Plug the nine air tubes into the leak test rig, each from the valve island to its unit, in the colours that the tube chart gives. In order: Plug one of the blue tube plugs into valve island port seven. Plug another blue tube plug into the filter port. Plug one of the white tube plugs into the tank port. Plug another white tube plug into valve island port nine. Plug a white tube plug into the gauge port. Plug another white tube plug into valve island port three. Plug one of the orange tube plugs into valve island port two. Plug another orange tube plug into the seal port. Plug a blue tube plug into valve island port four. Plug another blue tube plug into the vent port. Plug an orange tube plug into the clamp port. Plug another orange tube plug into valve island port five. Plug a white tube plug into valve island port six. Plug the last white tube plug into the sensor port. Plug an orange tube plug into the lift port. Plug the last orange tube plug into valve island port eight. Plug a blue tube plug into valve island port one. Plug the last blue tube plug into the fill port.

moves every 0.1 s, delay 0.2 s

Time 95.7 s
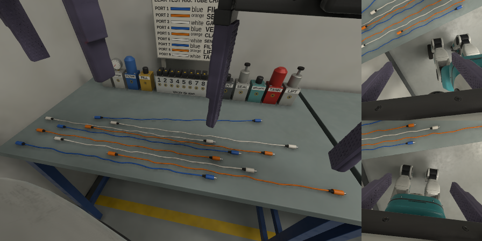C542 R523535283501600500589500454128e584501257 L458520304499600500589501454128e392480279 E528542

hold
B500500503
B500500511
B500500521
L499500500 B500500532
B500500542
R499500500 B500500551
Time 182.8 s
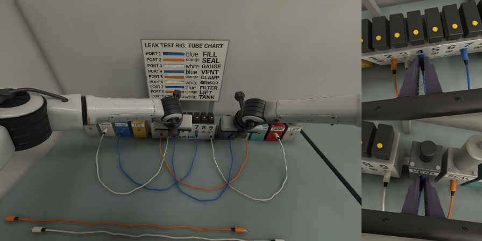C538 R548615375503583555600500495011e596527291 L490614378501584553600501496011e428536302 E500538

hold
hold
hold
hold
hold
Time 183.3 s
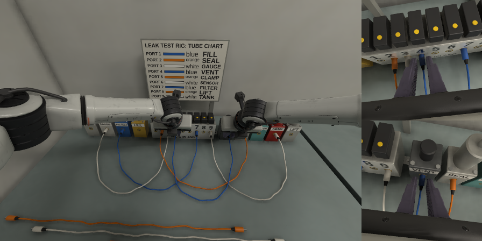C538 R548615375503583555600500495020e597527291 L490614378501584553600501496020e427536302 E500538

hold
R500495497 L500495497
R500489494 L500490493
R500484491 L499485491
R500482490 L499483490
R499484489 L499483489500499500500
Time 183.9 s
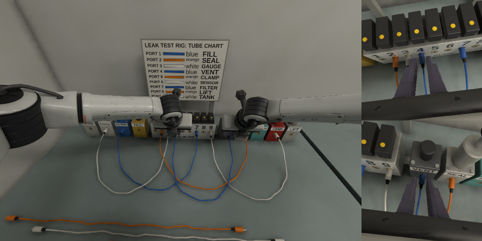C538 R548611373503583555600500495020e598525289 L489610376501584554600501496020e426534302 E500538

R500487488499502500504 L499487487500498500504
R501491487499505500500 L496491485500495500500
R501493485500509500500 L492494484500491500500
R500495482500511500500 L486495483500489500500
R499496479500512500500 L480495481499488500500
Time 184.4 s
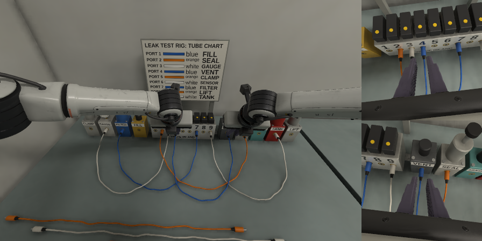C538 R549604366507583555599500488024e601521287 L487604368497584554600501504024e422529301 E500538

R497495477500513500500 L473496479499486500500
R496494477500514499500 L468497478500486500500
R497495477499514499500 L462497479500486501500
R498497477499514500500e489492505 L458497479499486501500
R497498477500514500500 L454498477499486500500
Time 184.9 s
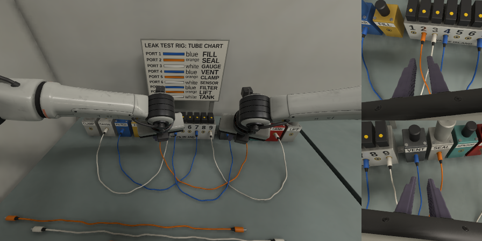C538 R547601353520583551593500464024e597518288 L472601357484584552596500528024e413526298 E500538

R496499475500514500500 L451498476499486500500
R495499475500514500500 L450499477499486500500e470494484
R494500476499514500500 L451499478499486501500
R495500476499514500500 L452499479500485501500
R495500475500514500500 L454500479500485500500
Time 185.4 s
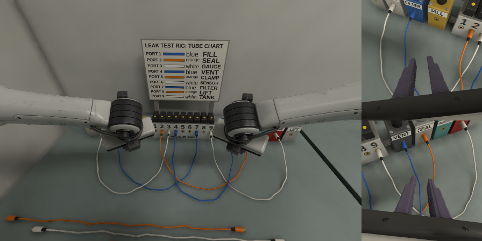C538 R545600340533583544580500441024e591516291 L446600344472584546585500552024e396523290 E500538

R496499474500514500500 L457500477499486500500
R497499474499514499500 L460499475499486501500
R496500473499514499500 L460499475499486501500
R495501472500514500500 L458499476500486501500
R495502470500514500500 L455501474500486500500
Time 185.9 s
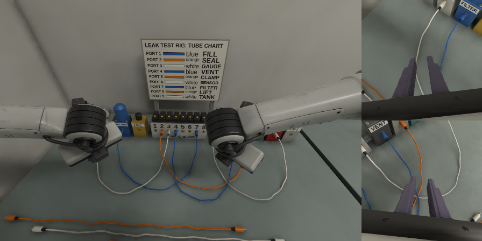C538 R543600326543583534562500422024e583516295 L422600331461585536568500573024e382524279 E500538

R495504469499514500500 L453504471499486500500
R494505468499514500500e484502505 L452505471499486501500e475506465
R494505467500514500500e481494504 L452505473500486501500
R495505467500514500500e480491503 L455506472500486500500
R495506468500514500500 L458508470500486500500
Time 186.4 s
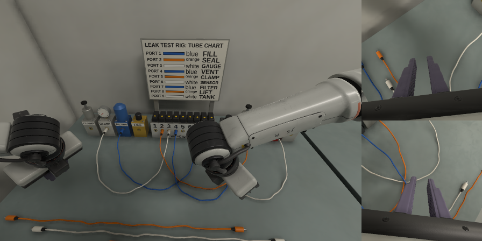C538 R540602308551583522539500408024e575516297 L397601316453585525547500588024e367527260 E500538

R495508471499514500500 L462509471499486501500
R495509474499514500500 L465509474499486501500
R497509479500514500500 L470509478500486501500
R498508484500513500500 L476508482500487501500
R498508489500512501500 L483506488500488500500
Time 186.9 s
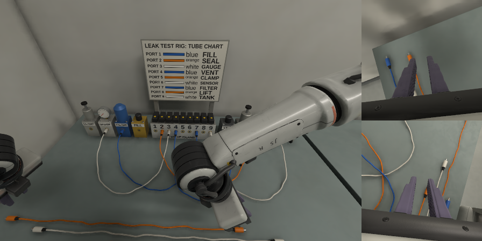C538 R538607293555583508514500401024e568519300 L376607301448585512523501597024e360534242 E500538

R498508492499510501500 L488506492500490500500
R499509495500508500500 L493507495500492500500
R500510497500506500500 L497509497500494500500
R501513499 L499514499500496500500
R501517500 L499518500
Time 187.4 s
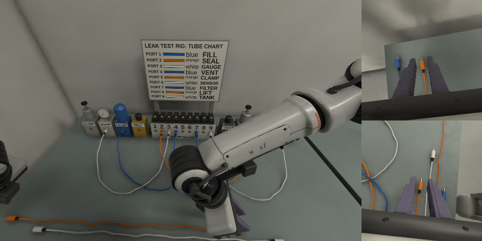C538 R537612289555583498496500400024e567523301 L371611296447585502505500600024e360535240 E500538

R500517501500500500500e495508502 L500518501
R500515501 L500515501
L500509500
R500503500
hold
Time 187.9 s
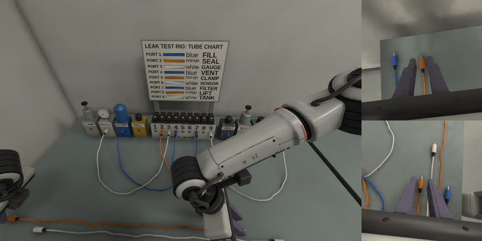C538 R537619289555583497495500400024e565528301 L370619296447584501504501600024e360536243 E500538

hold
R500501500 L500502500
R501503500 L500503499
R501505501 L500505499
R501506501500501500500 L499506499
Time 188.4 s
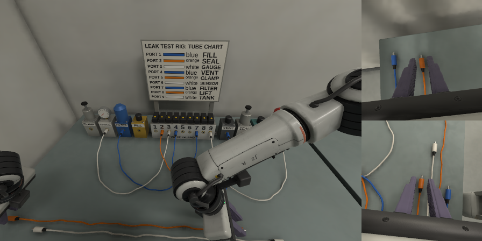C538 R537620289555584497496500400024e565528302 L370620296447585502504500600024e360536243 E500538

R500506501 L499507499
R500506501 L500507500
R501506501 L500506500
R501506501 L500505500e500504501
R500504501 L500504500
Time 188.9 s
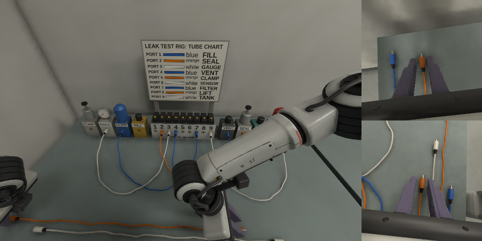C538 R537623290555583497495500400024e565530302 L370623296447585502504500600024e361537244 E500538

R499502501 L500503500
R500501501
hold
hold
hold
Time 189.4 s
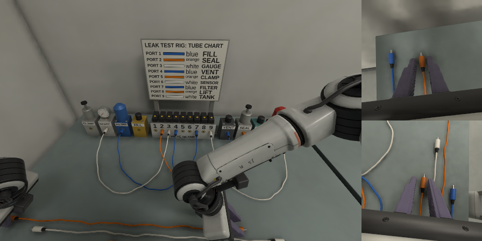C538 R538624290555583497495500400024e565530302 L370624296447585502504500600024e361537244 E500538

R499502500 L501502500
R498503500500500500476 L501503500500500500476
R498502500
hold
hold
hold
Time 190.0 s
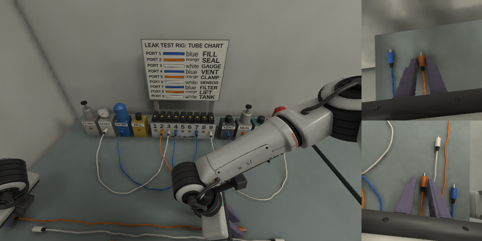C538 R537625290555583497495500400016e564531302 L370625296447585502504500600011e361537245 E500538

hold
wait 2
R499493501 L501492500
R499485502500499500500 L501484501500501500500
R499479501 L500479503499502500500
R499478501500498500500 L501478505499502500500
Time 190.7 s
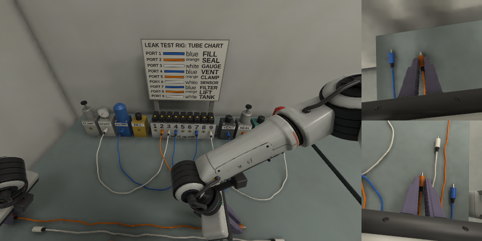C538 R537622291555584497495500400012e565529302 L371621296447585502504500600011e360537243 E500538

R499479504500495500500 L502480507500505501500
R498482508500492499500 L503482510500508501500
R495482515500489499500 L504482517499511501500
R492481524500487500500 L505482526499514500500
R489480535500485500500e496484497 L506482536499516500500
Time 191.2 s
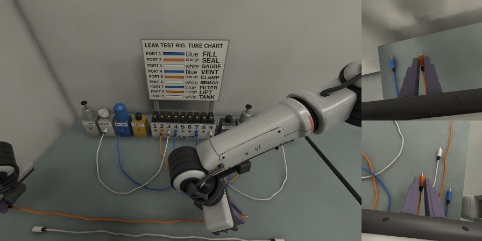C538 R535611294555583504507500400012e565522301 L372610302447584508517502599011e360535242 E500538

R487480544500483500500 L508481545500516501500
R485484549500483500500 L509484550500517501500
R484488553501483500500 L509486552500517500500
R484489553501483500500 L508487552500517500500
R485490551501482500500 L508489550500517501500e511490523
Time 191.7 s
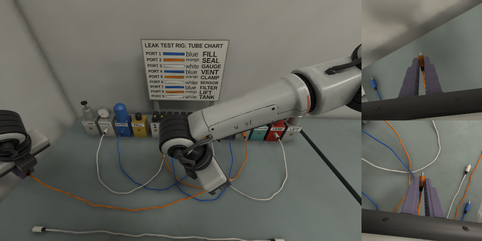C538 R528601318551584520537499407012e563516300 L376601326451584522546504589011e364531253 E500538

R485492547501482500500 L509492546500517501500
R485494542501482500500 L508494541500517500500
R484497534500483501500 L507498532499517501500
R483501527500483501500 L507499524500517501500
R482503522501482500500 L508501520500517502500
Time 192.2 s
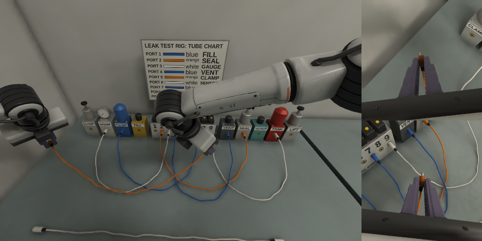C538 R520598342543584535564499423012e559516300 L380598349459584535571506570011e369528263 E500538

R482504519501482500500 L508503518500517502500
R481505517500483501500 L509505517500517502500
R481506517500483501500 L509506515499517502500
R481507517500483500500 L508507514499517502500
R482508517501483500500 L507508514500517501500
